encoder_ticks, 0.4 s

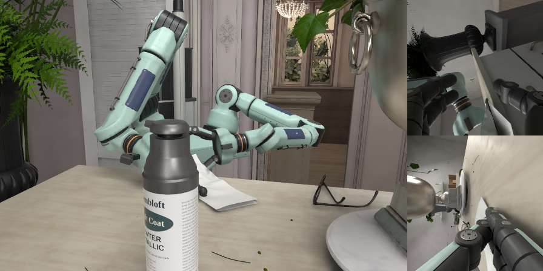R joints -20 50 -66 120 -19 -100 -115, 704 -338 43, 90 36 -24, -22 -9 -97, 0, tips 0 23 175, 15 28 192, -15 26 191. L joints 29 97 76 106 -52 35 -83, 461 -247 29, -26 -96 -11, 23 5 -97, 60, tips 0 42 177, 15 -40 178, -15 -40 178. Torso joints 427. Camera 1300 -670 294, -84 50 -22, 52 86 0
1816,2622,1298,3409,1831,907,738,0,0,23,175,15,28,192,-15,26,191,2383,3157,2909,3248,1461,2446,1102,60,0,42,177,15,-40,178,-15,-40,178,427

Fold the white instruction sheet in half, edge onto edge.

1822,2626,1302,3408,1833,906,737,0,0,42,164,15,16,190,-15,14,189,2357,3183,2934,3139,1472,2534,1019,55,0,38,177,15,-37,178,-15,-37,178,427
